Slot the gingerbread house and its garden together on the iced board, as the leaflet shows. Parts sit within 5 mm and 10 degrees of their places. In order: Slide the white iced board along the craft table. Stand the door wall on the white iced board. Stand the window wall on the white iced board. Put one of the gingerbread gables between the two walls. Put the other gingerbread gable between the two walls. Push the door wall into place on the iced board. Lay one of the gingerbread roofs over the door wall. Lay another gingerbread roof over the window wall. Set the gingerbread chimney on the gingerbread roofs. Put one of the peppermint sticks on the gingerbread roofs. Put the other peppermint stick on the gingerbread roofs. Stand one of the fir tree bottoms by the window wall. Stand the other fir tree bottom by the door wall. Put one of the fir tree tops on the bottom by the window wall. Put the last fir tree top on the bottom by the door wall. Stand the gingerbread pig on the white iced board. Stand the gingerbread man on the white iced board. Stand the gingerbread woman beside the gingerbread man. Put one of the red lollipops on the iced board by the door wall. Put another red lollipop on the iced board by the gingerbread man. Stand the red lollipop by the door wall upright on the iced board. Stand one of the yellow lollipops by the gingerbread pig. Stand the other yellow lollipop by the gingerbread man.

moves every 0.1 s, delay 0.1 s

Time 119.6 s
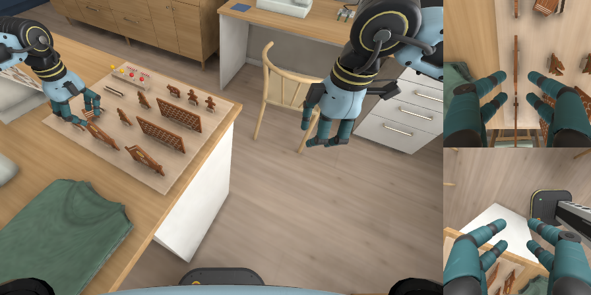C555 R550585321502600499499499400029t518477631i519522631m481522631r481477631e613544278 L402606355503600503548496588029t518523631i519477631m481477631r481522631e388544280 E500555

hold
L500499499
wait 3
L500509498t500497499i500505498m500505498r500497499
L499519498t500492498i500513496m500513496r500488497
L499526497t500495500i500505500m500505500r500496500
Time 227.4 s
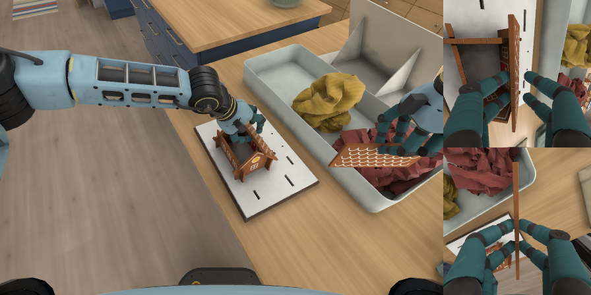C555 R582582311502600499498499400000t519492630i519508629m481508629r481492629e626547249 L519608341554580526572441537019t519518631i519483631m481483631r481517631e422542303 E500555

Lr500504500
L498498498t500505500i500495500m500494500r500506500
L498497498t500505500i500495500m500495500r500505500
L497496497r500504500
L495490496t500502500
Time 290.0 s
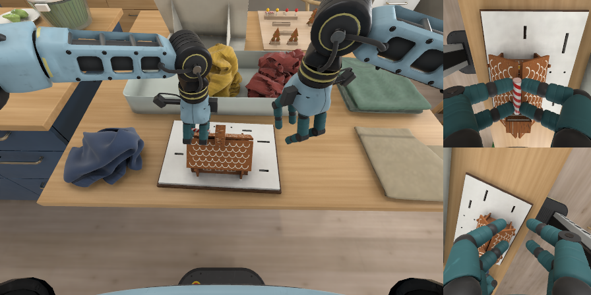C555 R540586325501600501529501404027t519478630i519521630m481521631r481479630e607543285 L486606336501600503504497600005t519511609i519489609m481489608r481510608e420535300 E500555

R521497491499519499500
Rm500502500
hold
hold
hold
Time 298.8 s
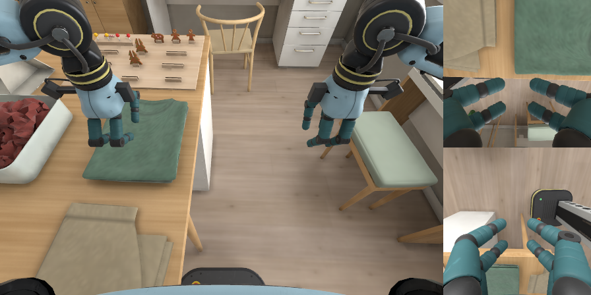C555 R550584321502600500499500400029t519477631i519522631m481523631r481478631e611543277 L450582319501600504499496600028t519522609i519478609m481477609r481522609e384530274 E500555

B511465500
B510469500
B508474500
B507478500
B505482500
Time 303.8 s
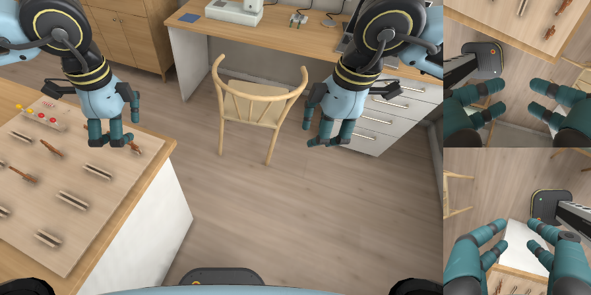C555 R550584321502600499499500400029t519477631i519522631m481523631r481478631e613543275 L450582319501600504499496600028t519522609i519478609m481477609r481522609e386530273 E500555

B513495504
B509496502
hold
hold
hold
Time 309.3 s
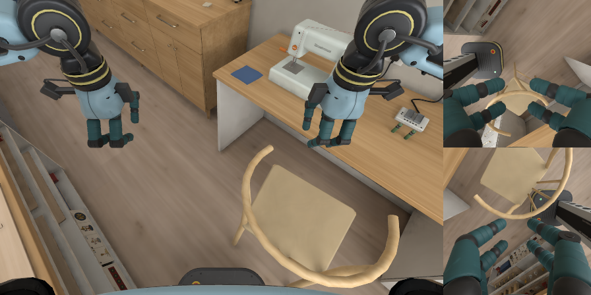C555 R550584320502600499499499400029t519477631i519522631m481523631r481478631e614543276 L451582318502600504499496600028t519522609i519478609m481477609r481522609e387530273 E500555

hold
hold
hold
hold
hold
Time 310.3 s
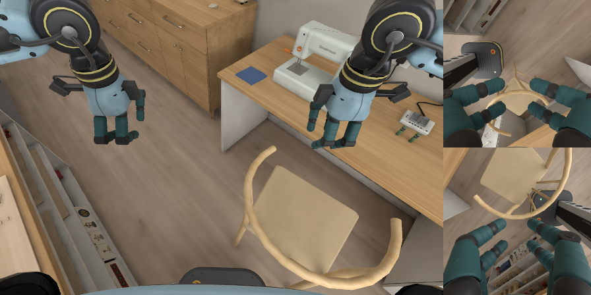C555 R555584319502600500493500400029t519477631i519522631m481523631r481478631e616543272 L455582321502600504504496600028t519522609i519478609m481477609r481522609e389530281 E503555

E615500
E624500
E616500
E591500
E555500
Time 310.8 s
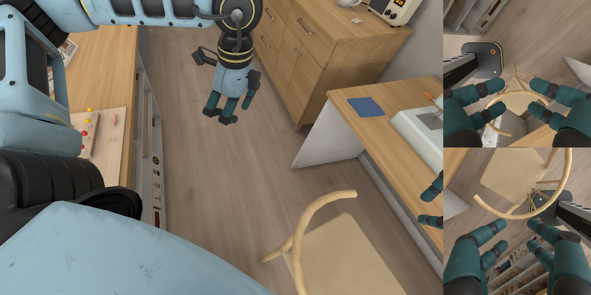C555 R593584274501600499439500421029t519477631i519522631m481523631r481478631e618543201 L512582331504600503558496581028t519522609i519478609m481477609r481522609e434530334 E537555

hold
hold
hold
hold
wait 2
L484507511500489500500m500501500
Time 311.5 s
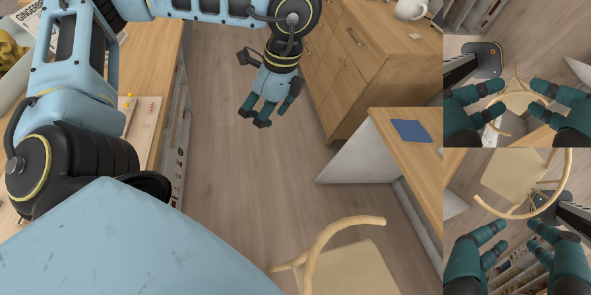C555 R598584261501600499429500430029t519477631i519522631m481523631r481478631e613543185 L525582329504600502569496572028t519522609i519478609m481477609r481522609e449530342 E544555

L468514523500478500500i500501499m500501499r500499499
L454520532500469500500t500499500i500501500m500501500r500499500
L449522535500466500500
L447522535500465500500t500498499i500503499m500503499r500497499
L448523535500465501500t500499500i500501500m500501500r500499500
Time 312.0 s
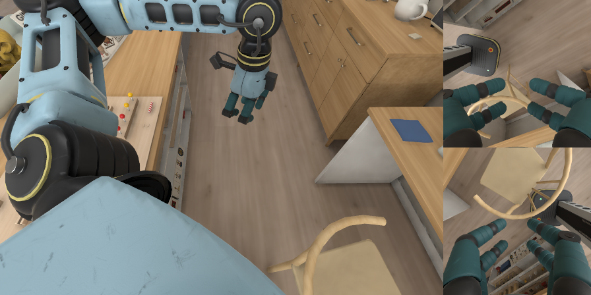C555 R598584261501600499429500430029t519477631i519522631m481523631r481478631e613543185 L513588338504600503545496589027t519522609i519479609m481478609r481522609e435537339 E544555

L449523536500465501500t500498499i500503499m500503499r500497499
L451522536500465501500t500500501i500500501m500500501r500500501
L450522536501465501500t500498499i500503499m500503499r500497499
L449522535501466501500t500500501i500500501m500500501r500500501
L448522535501466501500t500498499i500503499m500503499r500497499
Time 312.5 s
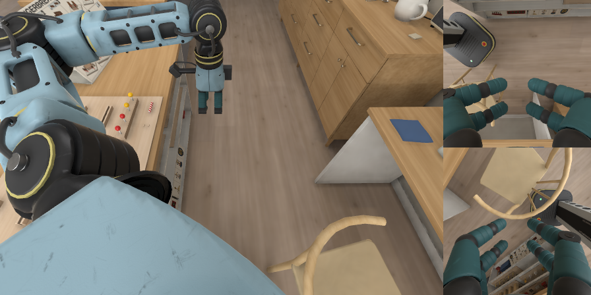C555 R598584261501600499429500430029t519477631i519522631m481523631r481478631e613543185 L492597354502600503495497600023t519520609i519481609m481480609r481519609e418549331 E544555

L449521535500465501500t500500501i500500501m500500501r500500501e481515480
L450521535500465501500t500498499i500503499m500503499r500497499e486514484
R500500499 L452521536500465501500t500500501i500500501m500500501r500500501
L452521537501465501500t500498499i500503499m500503499r500497499
L451521538501465501500t500500501i500500501m500500501r500500501
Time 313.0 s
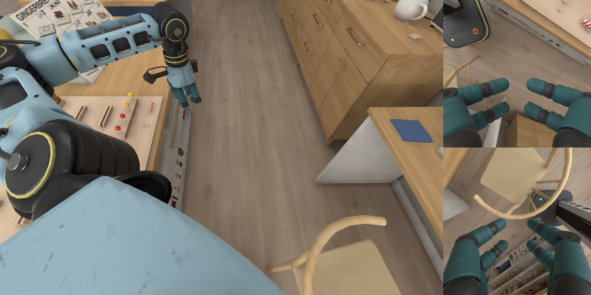C555 R598584261501600499429500430029t519477631i519522631m481523631r481478631e613543185 L471606369500600503448498585019t519518609i519483609m481483609r481517609e410555322 E544555

L450521538501465501500t500498499i500503499m500503499r500497499
L449522537501466501500t500500501i500500501m500500501r500500501
L449522536501466501500t500498499i500503499m500503499r500497499e503501503
L449522535501466501500t500500501i500500501m500500501r500500501e505500506
L451522534501466501500t500498499i500503499m500503499r500497499
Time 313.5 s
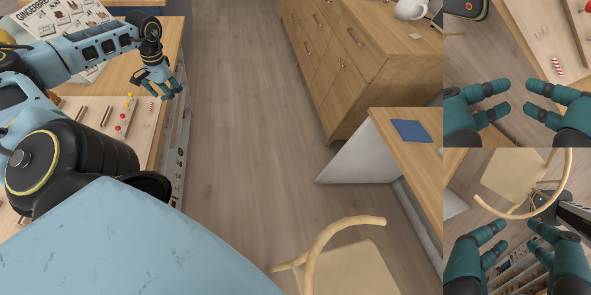C555 R598584261501600499429500430029t519477631i519522631m481523631r481478631e613543185 L450616385498600502413498550016t519517609i519485609m481484609r481516609e409556321 E544555

L455523531501469501500t500499500i500499500m500500501r500501500
L464526525502478502500
L474529518m500499500
L485522510m500499500
hold
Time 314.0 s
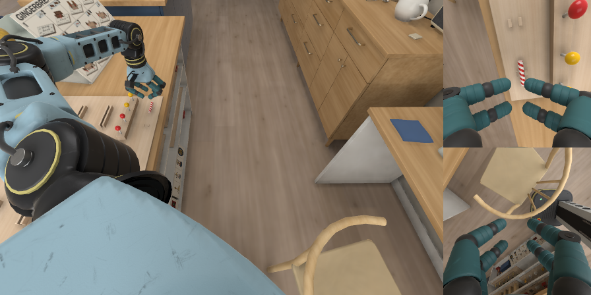C555 R598584261501600499429500430029t519477631i519522631m481523631r481478631e613543185 L433627398497600501401497513014t519516609i519485609m481485609r481515609e413554326 E544555

L498502501501500500500
L500499499
L500499499
hold
hold
L501511497
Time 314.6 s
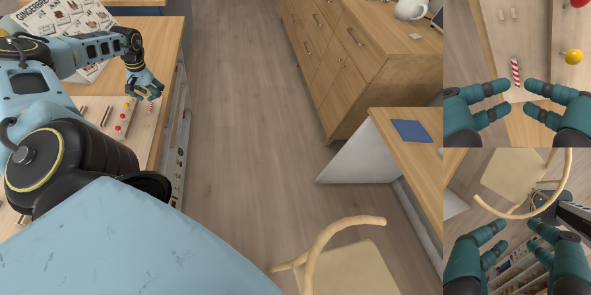C555 R598584261501600498429500430029t519477631i519522631m481523631r481478631e613543185 L431630399496600501401496513015t519516609i519485609m481485609r481516609e415553327 E544555

L502521495
L503527495501499500500
L502524496
L501516497
hold
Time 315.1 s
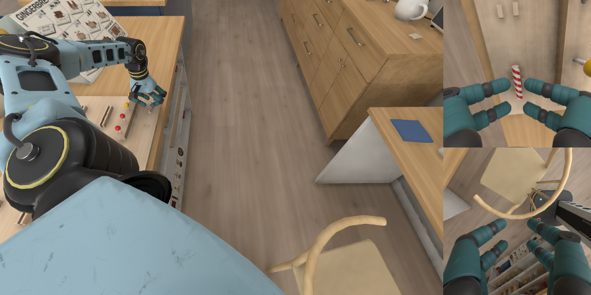C555 R598584261501600498429500430029t519477631i519522631m481523631r481478631e613543185 L432638398496600502401496512015t519516609i519485609m481485609r481516609e417553329 E544555

hold
hold
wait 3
L501499498
L502499498
hold
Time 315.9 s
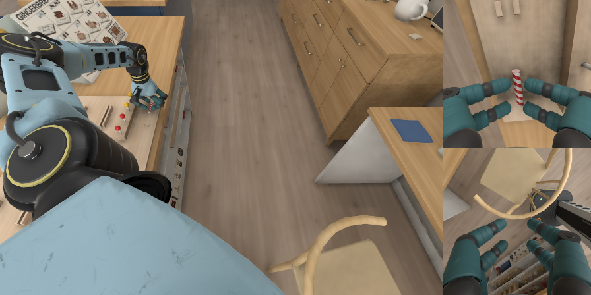C555 R598584261501600498429500430029t519477631i519522631m481523631r481478631e613543185 L432640398496600502401496512015t519516609i519485609m481485609r481516609e417553329 E544555

hold
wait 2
L498499499
L497500499
L498504499
L499507499t500495500i500505500m500505500r500495500
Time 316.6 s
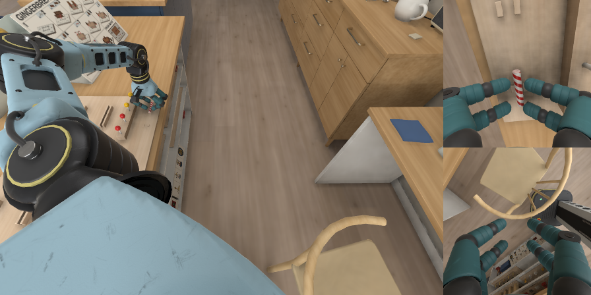C555 R598584261501600498429500430029t519477631i519522631m481523631r481478631e613543185 L432641398496600502401496512015t519516609i519485609m481485609r481516609e417553330 E544555

hold
L500503499i500505500m500505500
Lt500499500i500505500m500505500r500500501
L500501499t500501500i500500501m500505500r500501500
Lt500499499i500501499m500501499r500499499
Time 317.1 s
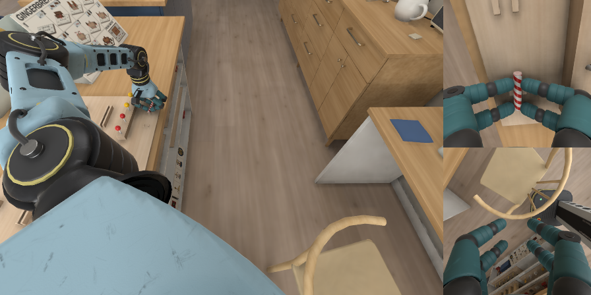C555 R598584261501600499429500430029t519477631i519522631m481523631r481478631e613543185 L432642398497600502401496512006t519511609i519489609m481490609r481512609e418553331 E544555

L499501500t500497499i500502498m500502498r500495498
Li500503498r500495497
L499501501
Lr500497498
L500500500
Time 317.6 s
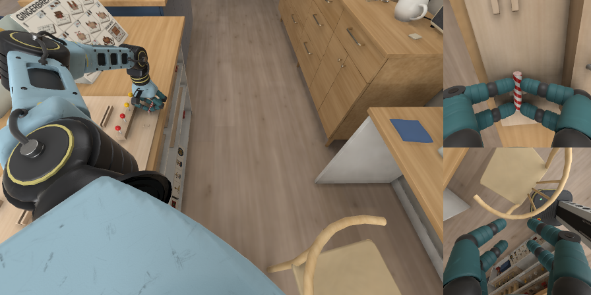C555 R598584261501600499429500430029t519477631i519522631m481523631r481478631e613543185 L432642398496600502401496512004t519511608i519490608m481491608r481511608e419553331 E544555

L500497500
L501494499
L504493499
L508495499
L508500498i500502498r500498499
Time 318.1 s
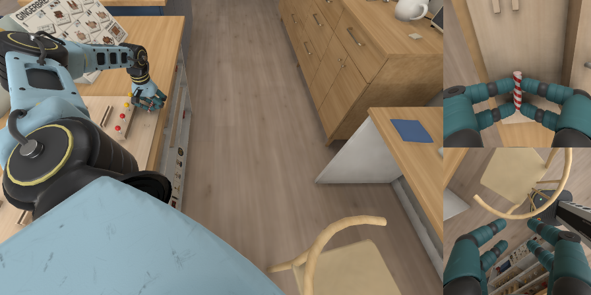C555 R598584261501600498429500430029t519477631i519522631m481523631r481478631e613543185 L432641398496600502401496512005t519511609i519490608m481490608r481511608e418553330 E544555

L505503498t500499499i500502499m500502499
L501504498i500501500m500501500r500499500
Lt500501500i500499500m500499500r500501500
L499503498t500504500i500497500m500496500r500503500
Lt500500501i500501500m500501500r500499500
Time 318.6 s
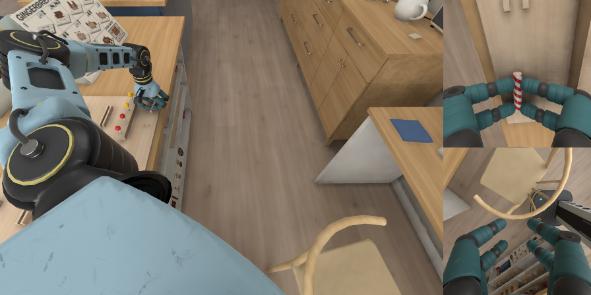C555 R598584261501600499429500430029t519477631i519522631m481523631r481478631e613543185 L434642399496600502401496512005t519511608i519490608m481490609r481512608e419553331 E544555

Lt500497499i500504499m500504499r500496499
Li500505498m500506498r500495498
L500501500
hold
hold
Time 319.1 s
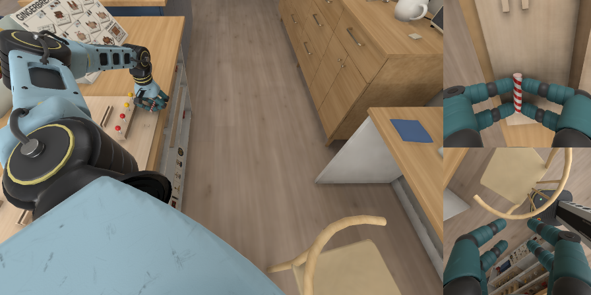C555 R598584261501600498429500430029t519477631i519522631m481523631r481478631e613543185 L434642398496600502401496512006t519511608i519489608m481490609r481512609e419553331 E544555

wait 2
L499500500
L500498500
L500495499
L500492499
L500489499
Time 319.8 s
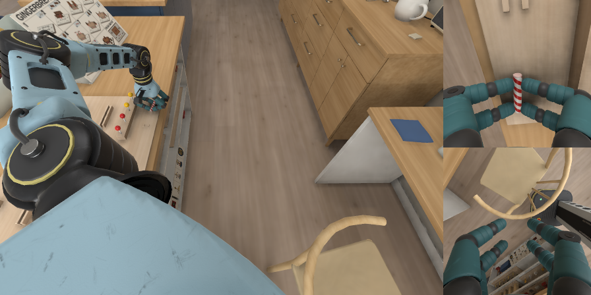C555 R598584261501600498429500430029t519477631i519522631m481523631r481478631e613543185 L434642398496600502401496512006t519511609i519489608m481490609r481512609e419553331 E544555

L499481498
L500472498
L499457498
L500446498
L504441495499502500500e487497489
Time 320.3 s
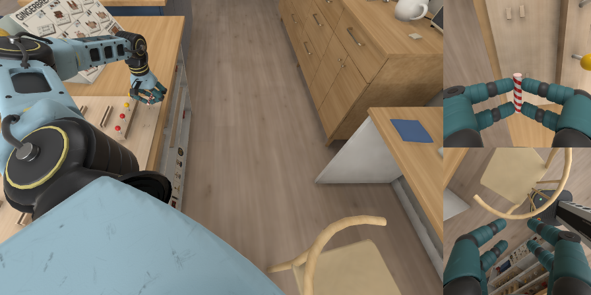C555 R598584261501600498429500430029t519477631i519522631m481523631r481478631e613543185 L434631398497600503401496512006t519511609i519489608m481490609r481512609e415553328 E544555

L512444490499505500500e489496490
L525454480499515500500
L537464472500526500500
L546472465500533500500
L551478462499536500500
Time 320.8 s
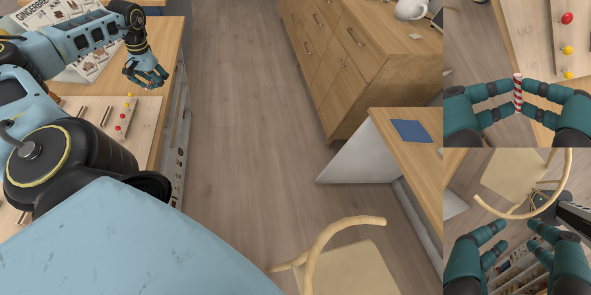C555 R598584261501600498429500430029t519477631i519522631m481523631r481478631e613543185 L443611392497600503405496531006t519511609i519489608m481490609r481512609e409553322 E544555

L552481460499537500500
L552482459499538500500
L553481459499538500500
L553481459499538500500
L554481458499538500500
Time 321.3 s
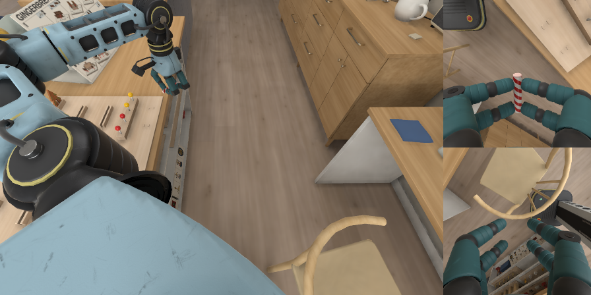C555 R598584261501600498429500430029t519477631i519522631m481523631r481478631e613543185 L465603376498600505434495575006t519511609i519489608m481490609r481512609e409552321 E544555

L554482456498538500500
L554481456498538499500
L554482456498538499500
L554482457499537499500
L553483457499537500500
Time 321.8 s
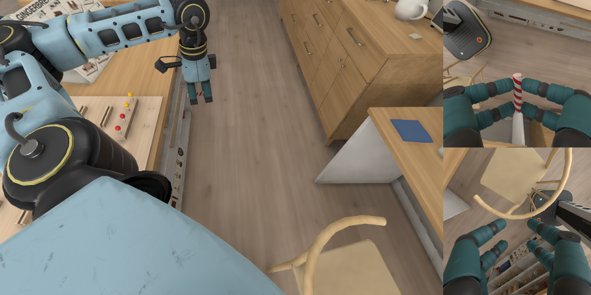C555 R598584261501600498429500430029t519477631i519522631m481523631r481478631e613543185 L487595358501600504482496598006t519511609i519489608m481490609r481512609e415550328 E544555

L553483458499538500500e539485525
L554482458499538499500e544483525
L553481458499538499500e548481523
L553481458499537499500e551479520
L554482458499537499500
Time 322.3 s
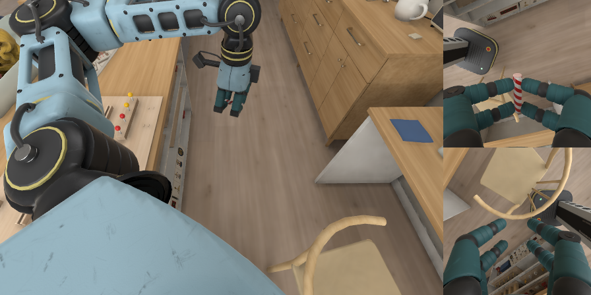C555 R598584261501600498429500430029t519477631i519522631m481523631r481478631e613543185 L509587341502600503536496593006t519511609i519489608m481490609r481512609e431544338 E544555

L552483460499536500500
L537488470499526500500
L520494482
hold
hold
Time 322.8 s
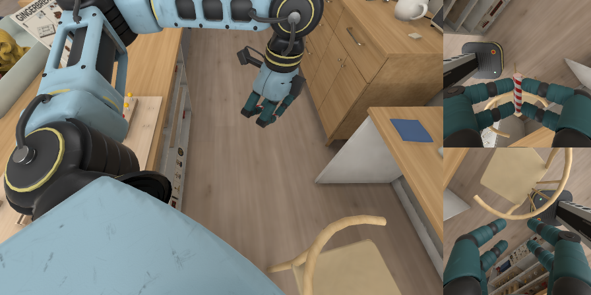C555 R598584261501600498429500430029t519477631i519522631m481523631r481478631e612543185 L525582329503600502568497573006t519511609i519489608m481490609r481512609e450537344 E544555

hold
hold
L500500499500500499500
B499500501
L499499499 B493498509
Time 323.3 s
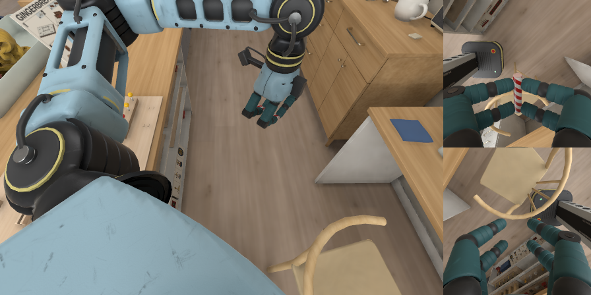C555 R598584261501600498429500430029t519477631i519522631m481523631r481478631e612543185 L526582329504600501568497573006t519511609i519489608m481490609r481512609e450537344 E544555

B480495524
B466491541
B455488555
B448485564
B444484568
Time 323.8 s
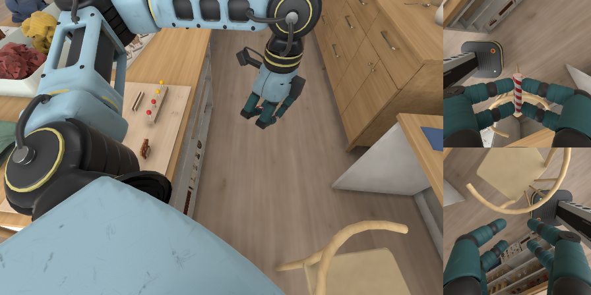C555 R597584260501600498429500430029t519477631i519522631m481523631r481478631e613543183 L525582328504600501568496573006t519511609i519489608m481490609r481512609e454537346 E544555

B445484567
B450485562
B459488551
B471492537
B484496519
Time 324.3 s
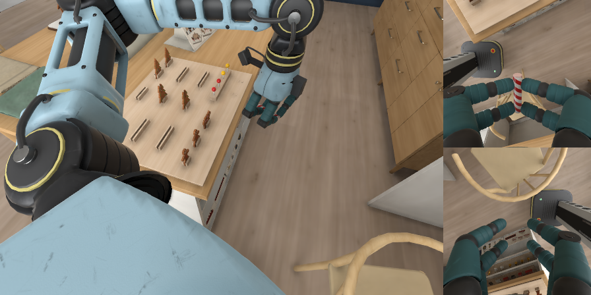C555 R599584261501600499429500430029t519477631i519522631m481523631r481478631e614543186 L526582329504600502568496573006t519511609i519489608m481490609r481512609e454537347 E544555

B495502509
B499511512
B499521524
B496531537
B494540548
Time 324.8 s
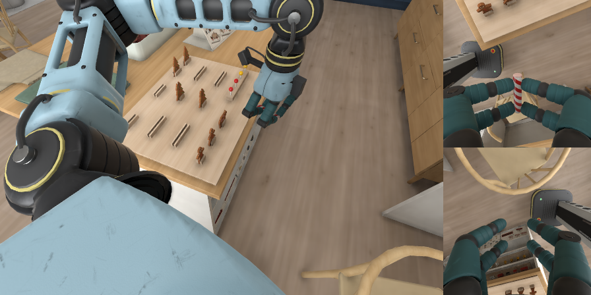C555 R597585261500600499429499430029t519477631i519522631m481523631r481478631e611543183 L525582329503600502568497573006t519511609i519489608m481490609r481512609e451537344 E544555

B492548558
B491555566
B490560572
B490563576
B489564577
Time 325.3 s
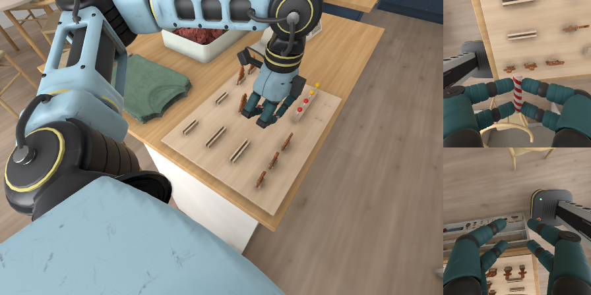C555 R598584261501600499429499430029t519477631i519522631m481523631r481478631e613543179 L525582329504600501568496573006t519511609i519489608m481490609r481512609e455537342 E544555

B489564577
B489562575
B490558570
B491552563
Lt500497498i500503499 B493545555
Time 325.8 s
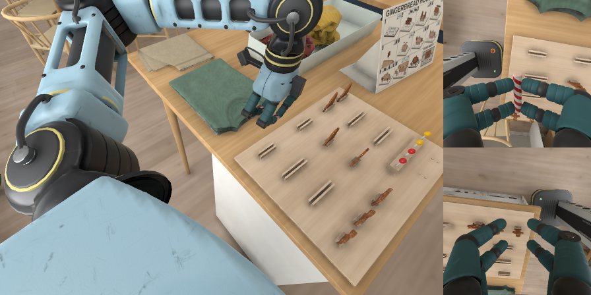C555 R598584260501600498429500430029t519477631i519522631m481523631r481478631e614543179 L526582328504600501568496573006t519511609i519489608m481490609r481512609e456537342 E544555

B495537545
B497528534
B498518521
B500508510
B506508511
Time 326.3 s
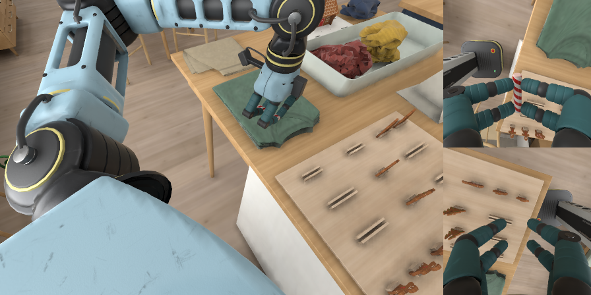C555 R599584260501600498429500430029t519477631i519522631m481523631r481478631e614543183 L526582328504600501568496573006t519511609i519489609m481490609r481512609e452537342 E544555

B515518525
B525530541
L495503509499500500500 B531538552
B533541556
B530538551
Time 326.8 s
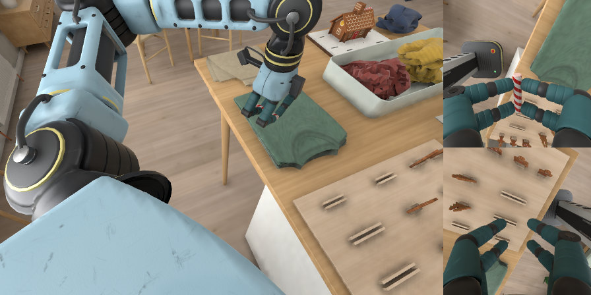C555 R598584262501600498429500430029t519477631i519522631m481523631r481478631e611543181 L525582330504600501568497573006t519511609i519489609m481490609r481512609e452537342 E544555

L499497494 B523528538
B512515521
hold
hold
hold
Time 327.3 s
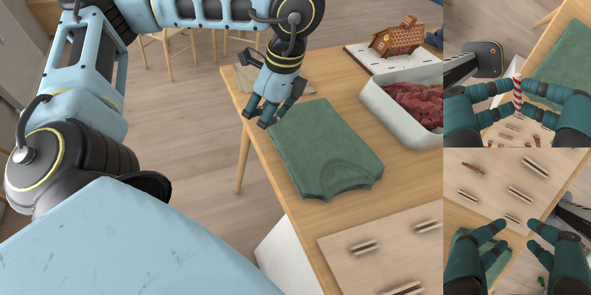C555 R598584260501600499429500430029t519477631i519522631m481523631r481478631e613543183 L526582328504600501568496573006t519511609i519489609m481490609r481512609e451537343 E544555

hold
hold
hold
hold
hold
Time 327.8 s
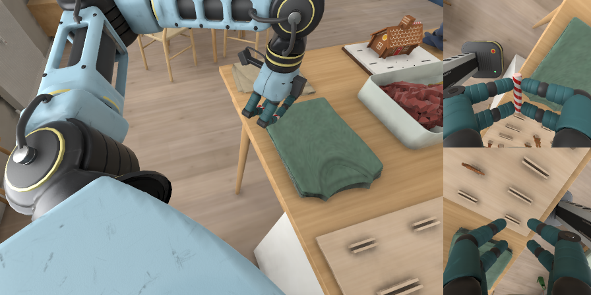C555 R598584261501600498429499430029t519477631i519522631m481523631r481478631e613543184 L526582329503600501568497573006t519511609i519489609m481490609r481512609e450537343 E544555

hold
hold
Li500504497r500496498
hold
hold
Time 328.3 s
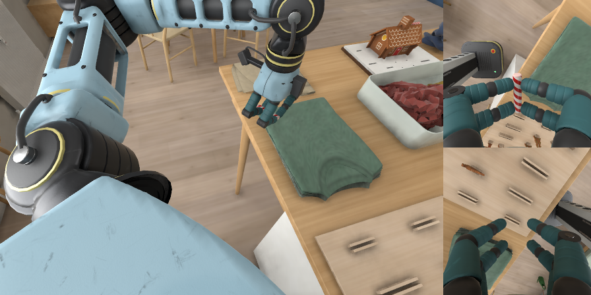C555 R598584261501600498429500430029t519477631i519522631m481523631r481478631e612543185 L526582329503600501568497573005t519511609i519489609m481490609r481512609e450537344 E544555

E490500
E466500
E432500
E401500
E380500
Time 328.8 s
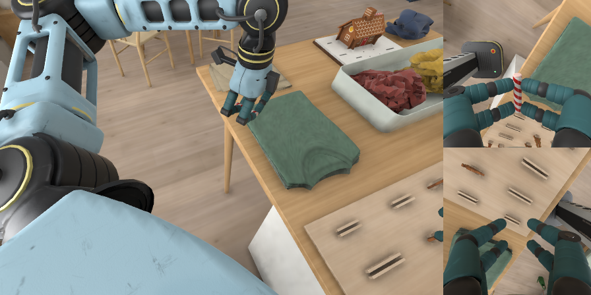C555 R592584277501600499442500419029t519477631i519522631m481523631r481478631e619543204 L509582332503600502555497583005t519511609i519489608m481490609r481512609e432537334 E535555

E376500
E390500
E420500
hold
hold
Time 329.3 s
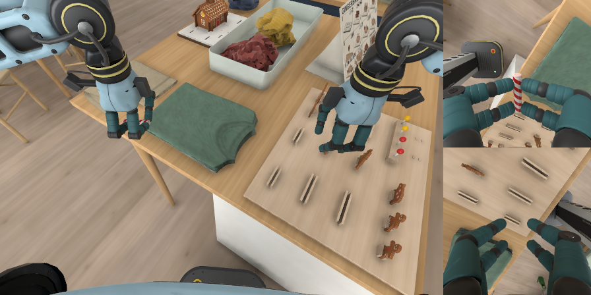C555 R554584319502600500495500400029t519477631i519522631m481523631r481478631e615543273 L454582321502600503502497600005t519511609i519489608m481490609r481512609e389537282 E502555

hold
hold
hold
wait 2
R511510511500488500500
R521521524500476500500
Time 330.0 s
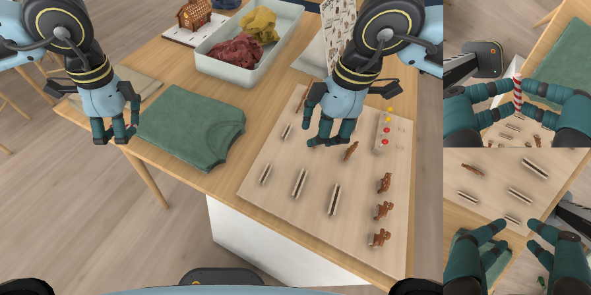C555 R550584322502600500499500400029t519477631i519522631m481523631r481478631e613543278 L451582319502600503498497600005t519511609i519489608m481490609r481512609e387537277 E500555

R530529534500467500500
R533532537501463500500
R533532539501462500500
R532532539501462500500
R532533539501463500500
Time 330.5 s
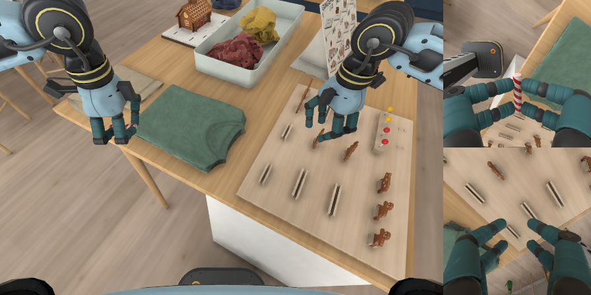C555 R560595334501600499541499409029t519477631i519522631m481523631r481478631e614548277 L451582319501600503498497600005t519511609i519489608m481490609r481512609e386537277 E500555

R532533538502463499500
R531534536502465499500
R529535532502468499500
R524536525502478500500
R517534517
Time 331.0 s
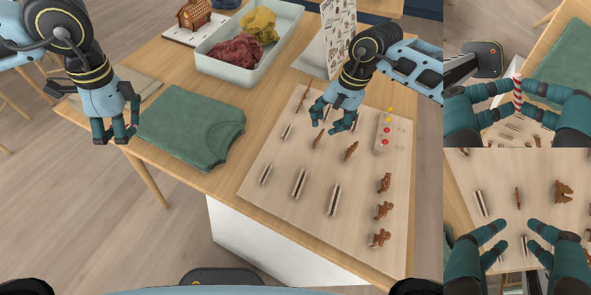C555 R572609349501600500581499441029t519477631i519522631m481523631r481478631e611553281 L451582319501600504498496600005t519511609i519489608m481490609r481512609e386537277 E500555

R510524509
hold
hold
R500500500
hold
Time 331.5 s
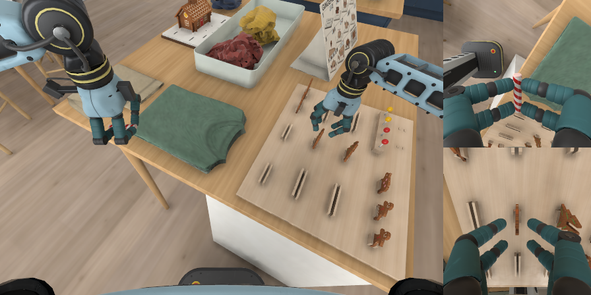C555 R576619354501600501586500449029t519477631i519522631m481523631r481478631e609556282 L451582319501600503498497600005t519511609i519489608m481490609r481512609e386537277 E500555

hold
R500510499t500503499i500497499m500497499r500503499
R499521498500500499500t500507498i500491497m500491497r500510497e497505502
R499529497t500505500i500495500m500495500r500505500e496507503
R499531498501500499500t500504501r500503501
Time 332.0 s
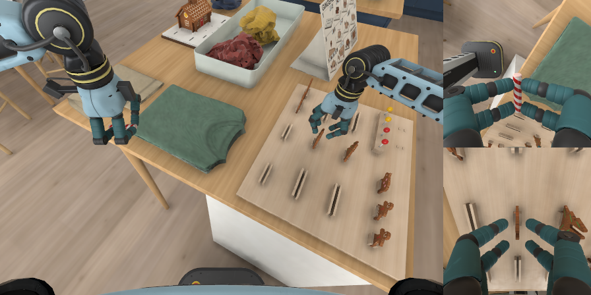C555 R576623354501600501586500449020t519482630i519518630m481518630r481482630e609557283 L451582319501600503498497600005t519511609i519489608m481490609r481512609e387537277 E500555

R499528498i500499502m500499502r500501502
R499523498t500504499i500495499m500495499r500506499
R500515498t500505500i500496500m500496500r500504500
Rt500505500i500495500m500495500r500505500
Rt500504501r500504501
